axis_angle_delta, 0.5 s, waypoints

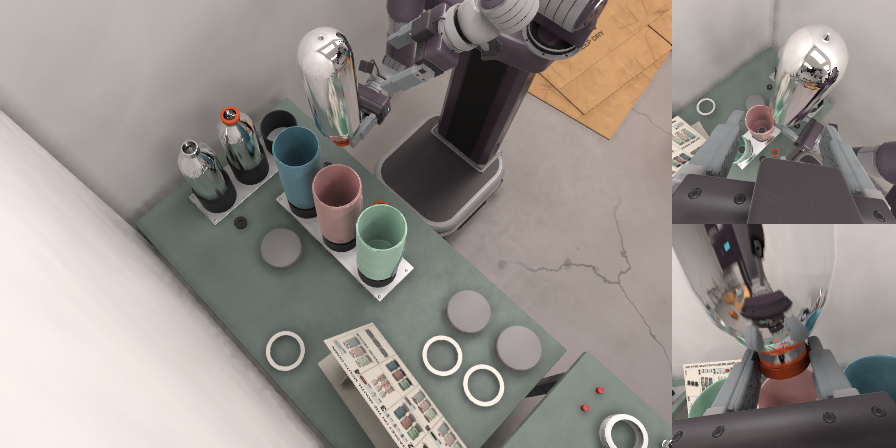R 483 -15 467, 99 16 -5, 16 -98 -13, 50. L 442 78 777, 40 -55 -73, -81 -59 0, 83. Base. Camera 904 447 1574, -22 -27 -94, -71 70 -4

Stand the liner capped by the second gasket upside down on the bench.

right position: -2.9 -6.9 -3.4; rotation: -0.39 0.01 -0.92 22.4; gripper: 4.0
left position: -1.0 -5.6 -8.4; rotation: 0.23 0.14 -0.96 11.7
base: 0.0 0.0 0.0
